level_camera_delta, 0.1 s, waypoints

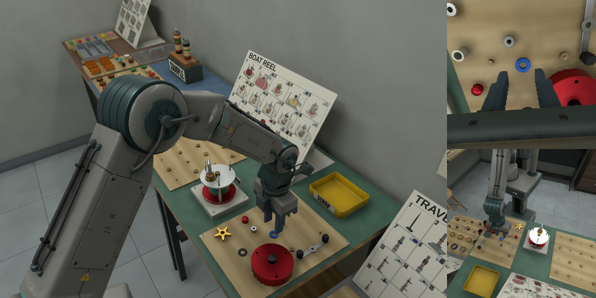R 90 683 577, 0 100 0, 51 0 -86, 34. Camera 731, -3 61 79, 100 5 0

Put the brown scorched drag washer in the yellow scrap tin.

R468458528500500500500
